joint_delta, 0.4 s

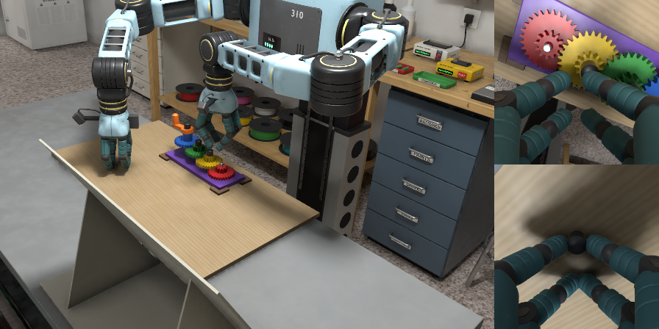R joints 83 32 -96 84 -95 80 3, 520 -137 27, 0 0 -100, -65 -76 0, 12, tips 18 -14 131, 19 15 131, -19 8 131, -19 -4 131. L joints 85 23 -91 117 -96 89 28, 343 14 87, 0 0 -100, 41 -91 0, 8, tips 19 12 130, 19 -12 130, -19 -11 130, -19 11 130. Torso joints 730. Base. Camera 1020 806 608, -61 -62 -49, -73 68 4

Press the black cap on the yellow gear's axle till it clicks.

R499499499498499498500488t500503498i500494498m500493497r500506497 L490494489489487491496496t500498500i500504499m500504499r500496499 B500500500
